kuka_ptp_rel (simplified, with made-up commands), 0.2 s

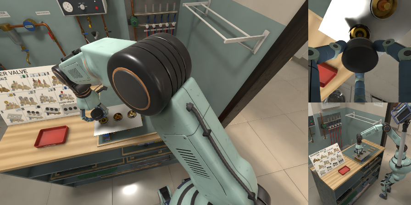R joints -38 33 80 -5 61 -143, 447 349 153, 0 0 -100, -100 -6 0, 49, tips 0 -32 146, 28 17 146, -28 17 146. Torso joints 285. Base. Head -17 52. Camera 44 188 669, 59 -18 -78, -29 -96 0

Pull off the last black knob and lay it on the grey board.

PTP_REL {A1 -1.36, A2 -0.23, A3 -1.33, A4 -0.04, A5 1.69, A6 1.25}
GRIP(34.0)
